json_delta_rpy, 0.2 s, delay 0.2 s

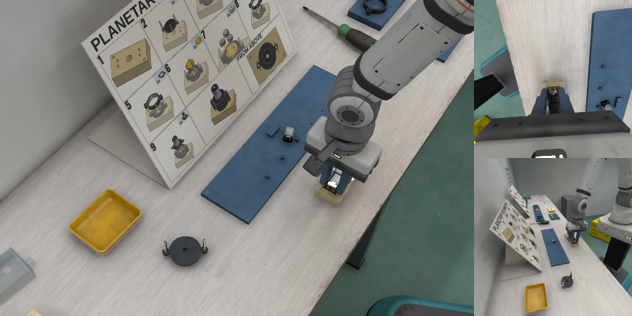R 431 -97 41, -1 -2 -100, 90 -43 0, 22. Base. Camera 528 542 955, 6 -58 -81, -99 -15 3

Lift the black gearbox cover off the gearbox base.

{"arm": {"position": {"x": -0.9, "y": -2.3, "z": -2.1}, "rotation": {"roll": 0.2, "pitch": -0.2, "yaw": 0.0}, "grip": 0.00}}
